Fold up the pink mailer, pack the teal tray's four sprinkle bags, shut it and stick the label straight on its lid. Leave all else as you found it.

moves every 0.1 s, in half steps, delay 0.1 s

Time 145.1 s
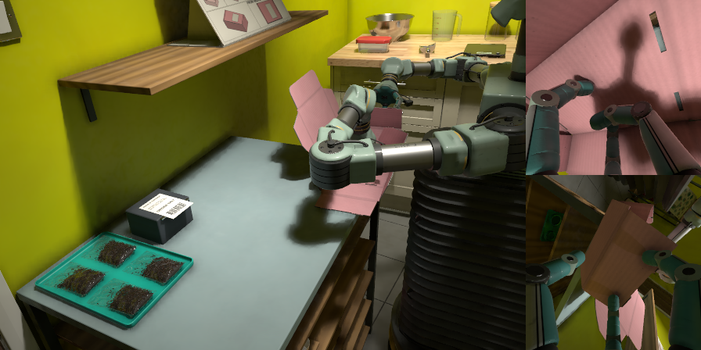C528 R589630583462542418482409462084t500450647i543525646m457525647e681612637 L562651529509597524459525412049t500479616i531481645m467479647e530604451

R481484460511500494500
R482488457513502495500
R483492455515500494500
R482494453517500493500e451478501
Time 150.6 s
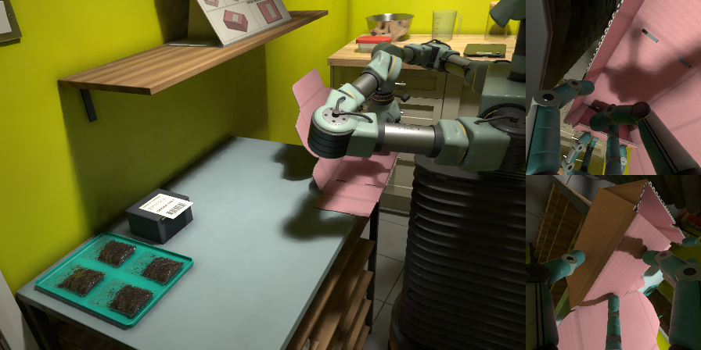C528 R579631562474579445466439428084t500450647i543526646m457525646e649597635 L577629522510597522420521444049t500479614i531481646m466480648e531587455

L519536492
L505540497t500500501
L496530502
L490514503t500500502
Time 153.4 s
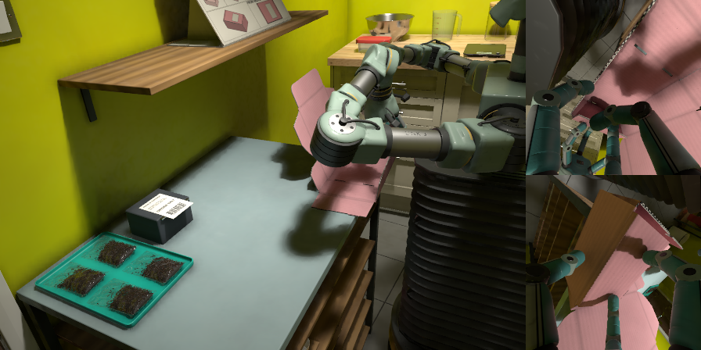C528 R579631562474579445466439428084t500450647i543526646m456525647e649597635 L570621513513596525426526438049t500478615i531481646m466480648e532585442

L410462455506478490500
L408468454506478490500t500500502
L407474456506478490500t500500502
L405478457507478487500t500501503
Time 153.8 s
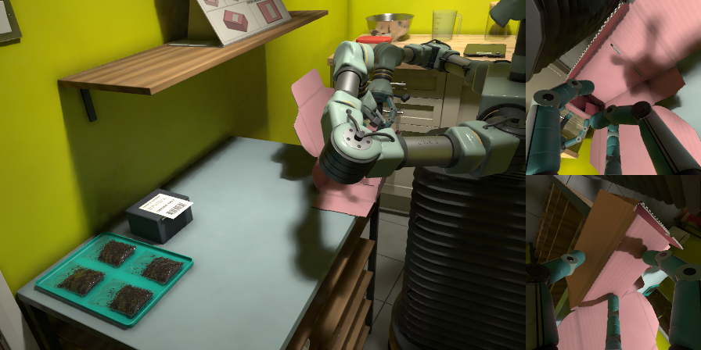C528 R579631562474579445466439428084t500450647i543526646m457525647e649597635 L554615505515594531437533430049t500478617i531481646m466480648e535586425

L402484457507476487500t500500501
L399488454506476486500t500500497
L400492465506474486500
L403494483508476485500t500500497
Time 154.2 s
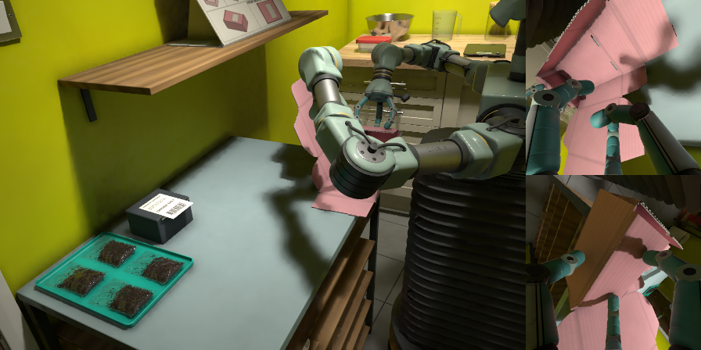C528 R579631562474579445466439428084t500450647i543526646m457525647e649597635 L535612498519591537451542423049t500479617i531481646m466480648e538588415

L406502511506482490500
L411510533
L443516546500496500500
L479518550t500500501
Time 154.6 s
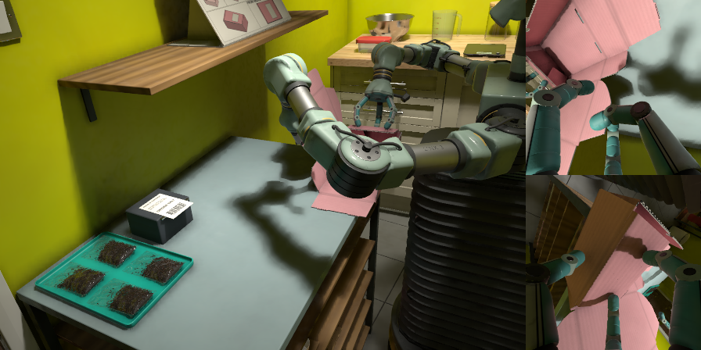C528 R579631561474580445466439428084t500450647i543526646m457525647e649597635 L518613500521588542462547421049t500479615i531481646m466480648e537589417

L511514551
L527508551t500500502
L524504537t500500502
Lt500500502
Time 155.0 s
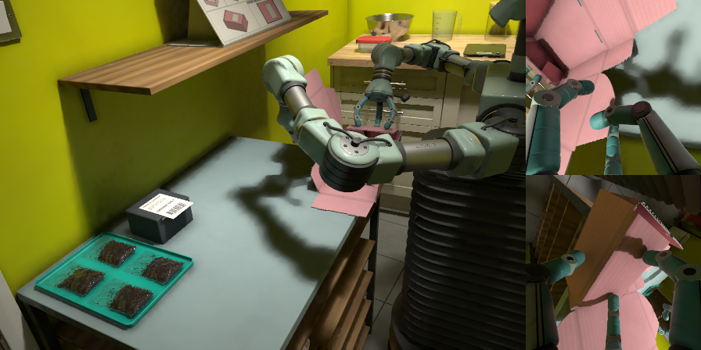C528 R579631561474579445466439428084t500450647i543526646m457525647e649597635 L520616509520588542462547420049t500478617i531481646m466480648e534590425

hold
Lt500500498
Rm500499499 Lt500500497
L504496498
L510494497
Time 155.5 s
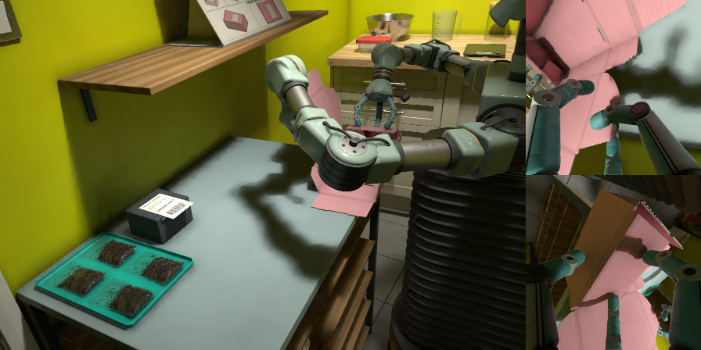C528 R579631561474579445466439428084t500450647i543526646m457525646e649597635 L520616511520588542462547420049t500478616i531481646m466480648e534590426

Rm500499500 L519490492
L526486489t500500501
Rm500499501 L531482486
L534484487t500500502
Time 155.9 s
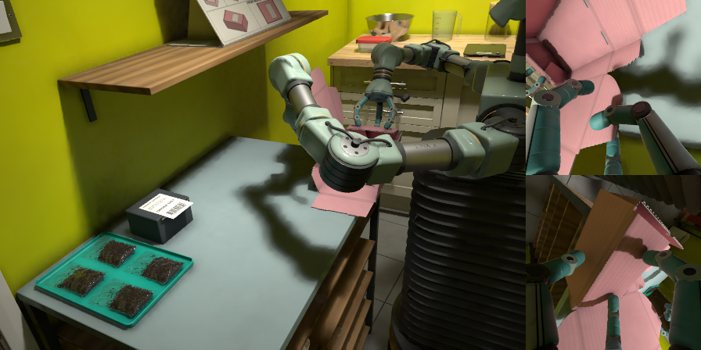C528 R579631561474579445466439428084t500450647i543526646m457525646e649597635 L523614509520588542462547420049t500478616i531481646m466480648e534590425

L534486487t500500502
L532490488t500500502
L529490487
L527492488t500500498
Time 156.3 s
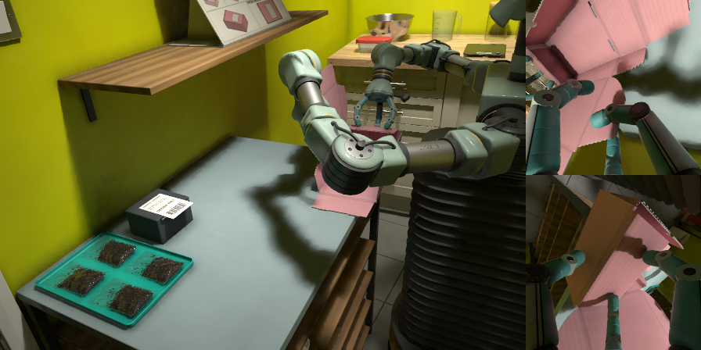C528 R579631561474579445466439428084t500450647i543526646m457525647e649597635 L529612507520588542462547420049t500478619i531481646m466480648e535590422

L526494489t500500497
Rm499500500 L519496492
hold
hold
